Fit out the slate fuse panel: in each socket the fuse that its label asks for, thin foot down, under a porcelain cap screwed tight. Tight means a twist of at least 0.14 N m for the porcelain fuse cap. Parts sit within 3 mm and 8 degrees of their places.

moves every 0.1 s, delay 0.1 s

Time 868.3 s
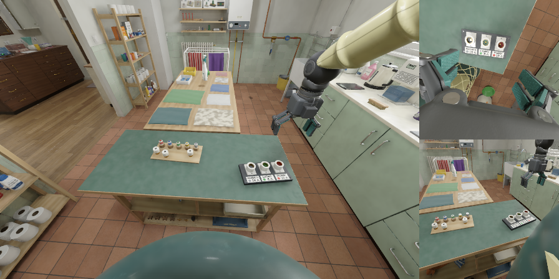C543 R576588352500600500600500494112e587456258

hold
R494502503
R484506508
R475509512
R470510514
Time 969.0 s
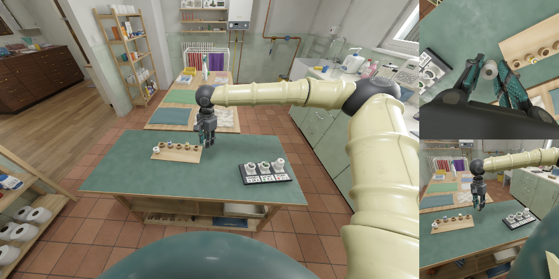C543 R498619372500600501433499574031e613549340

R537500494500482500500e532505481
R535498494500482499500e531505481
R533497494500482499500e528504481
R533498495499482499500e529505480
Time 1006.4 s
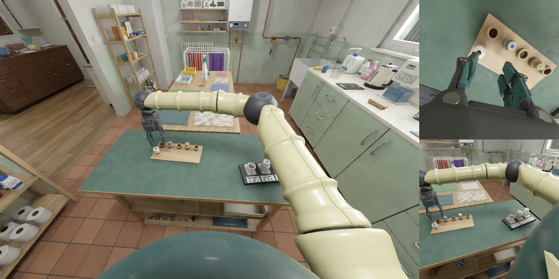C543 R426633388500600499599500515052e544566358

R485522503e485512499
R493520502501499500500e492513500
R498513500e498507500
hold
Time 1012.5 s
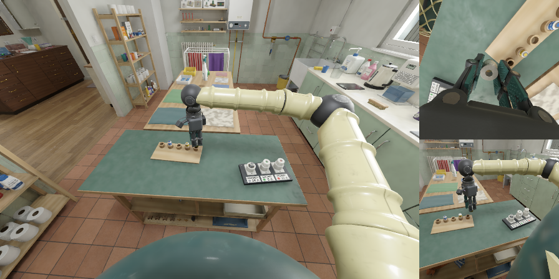C543 R483620374500600500468500595031e601565349

R523497494499482500500e521502491
R522499494499482500500e520503491
R522500494500482500500e520501490
R522500495500482500500e522502489
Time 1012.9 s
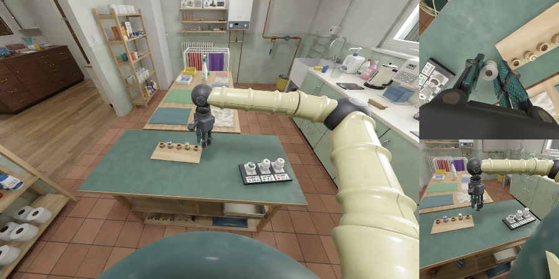C543 R493619371500600500443500582031e610566345

R523499495500482500500e521504489
R524500494500483499500e520504489
R524500493500483499500e521504488
R523500493500482500500
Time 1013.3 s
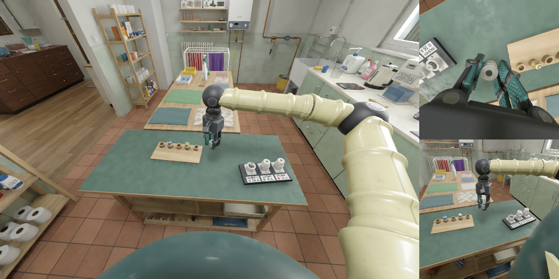C543 R504619369500600500423500564031e620567340

R523500494500482500500
R523501494499482500500
R521501493499482499500e520506487
R521500494500483499500
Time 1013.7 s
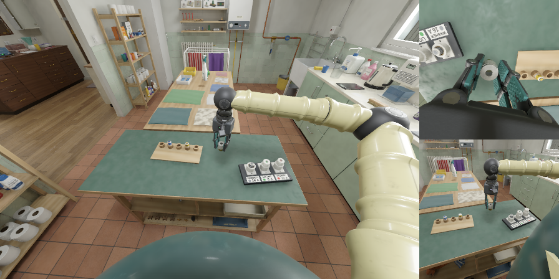C543 R514619366499600500408499540031e630568334

R522500495500483500500
R522500495500482500500
R523501495500482500500e519505484
R523501495500482499500e517506485
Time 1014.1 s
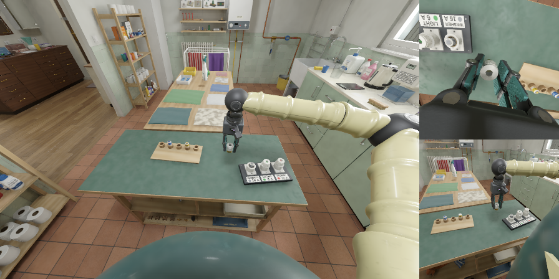C543 R524619364500600500401500513031e638569327

R523501495500482499500e517503484
R522501494499483500500e518504483
R523502494499483500500e518504482
R524502494500482500500e519503480
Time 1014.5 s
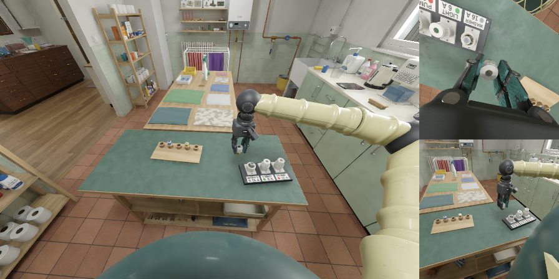C543 R534620361500600500401500486031e647571319

R524503494500482500500e518505480
R523504494500482500500e517503480
R522506495500482500500e515504481
R521510495500483499500e516507481
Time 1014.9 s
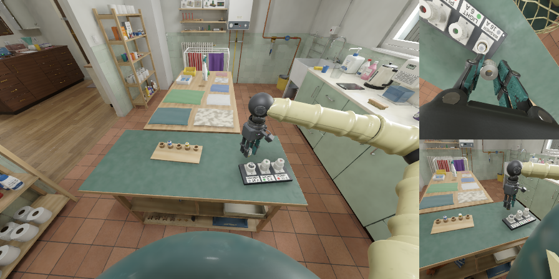C543 R545621359500600500409500459031e655573310

R519514496500486499500e514509483
R511518497500492500500
R503519498500497500500
R499512499
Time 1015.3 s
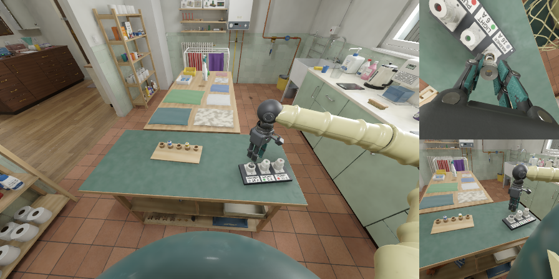C543 R553628357500600500419500441031e660577304

hold
hold
hold
R500500500
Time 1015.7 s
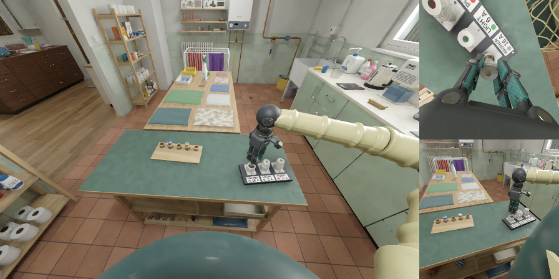C543 R553631357500600500419500441031e660578303

hold
R499501500
R499504500
R498506501
R498507501
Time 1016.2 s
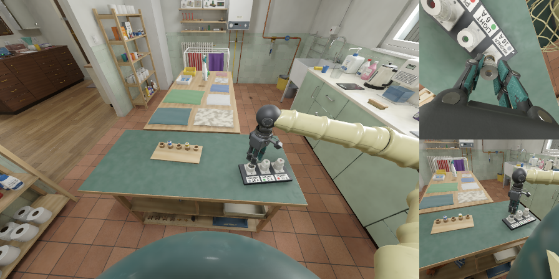C543 R553632357500600500419500441031e660578303

R499505500
hold
hold
hold
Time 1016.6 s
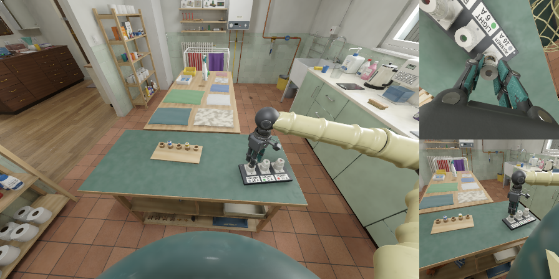C543 R552634357500600500419500441031e660579304

hold
hold
hold
R499499500
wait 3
R499502499
R499504499
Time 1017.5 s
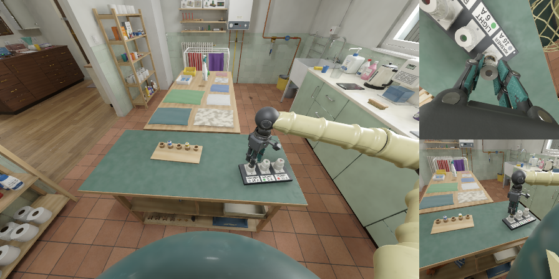C543 R552634357500600500419500441031e660579304

R500506500
R500506501e500505500
R499507500e500507500
R499507499
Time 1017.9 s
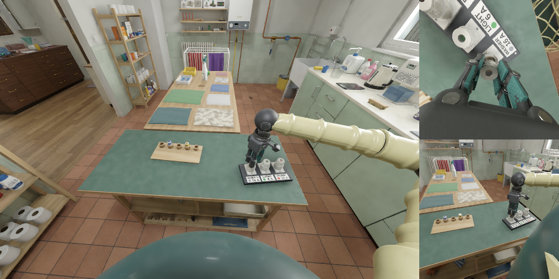C543 R552636357500600500419500441031e660579304

R499507499
R499507499
R499506500
R499505501
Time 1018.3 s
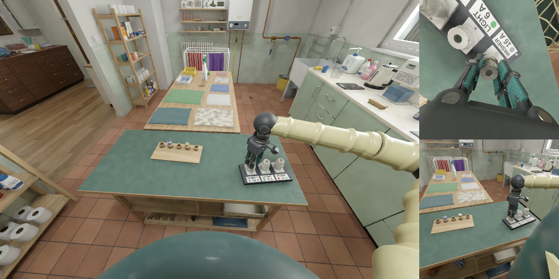C543 R552640357500600500419500441031e660581304

hold
hold
R498501500500516500500e499503501
R498501500500532500500
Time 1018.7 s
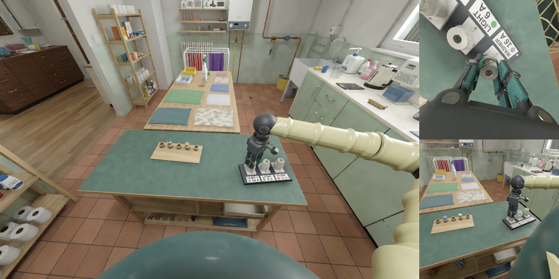C543 R552640357500600500417500444031e660582304

R498501500500536500500e499502501
R498501500500537500500
R498501500500538500500e499502501
R499501500500538500500
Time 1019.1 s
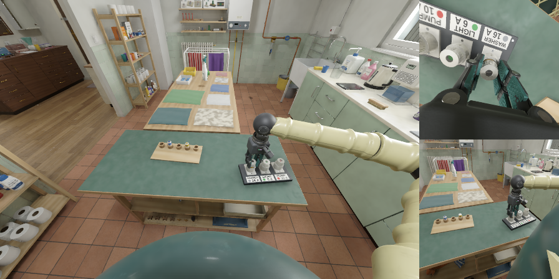C543 R552640357500600500400500496031e660582304

R499501500500538500500e501503499
R499501500500537500500
R499501500500538500500e500501500
R499501500500538500500
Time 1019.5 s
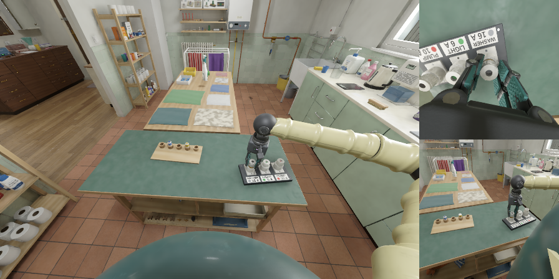C543 R552641357500600500414500551031e660583304

R499501500500538500500e500501500
R499501500500538500500
R499501500500537500500e500502500
R499501500500537500500
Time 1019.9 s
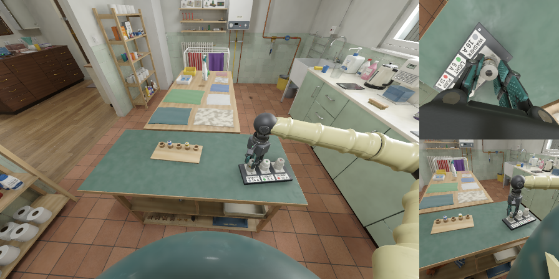C543 R552640357500600500455500590031e660582304

R499501500500538500500e501503499
R498501500500538500500
R498501499500537500500e499501501
R498501499500537500500
